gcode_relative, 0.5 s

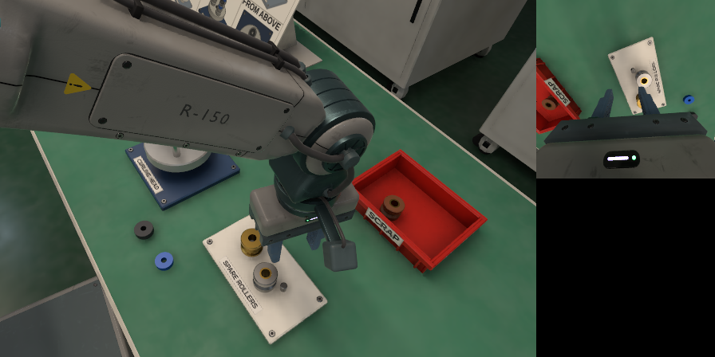R 563 -234 83, 1 0 -100, -99 15 -1, 45. Base. Camera 398 -412 528, 33 51 -79, 87 -48 5

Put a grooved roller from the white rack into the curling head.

G91 G1 X-34.6 Y-0.1 Z-44.2 A-0.2 B0.1 C7.4 S45.3
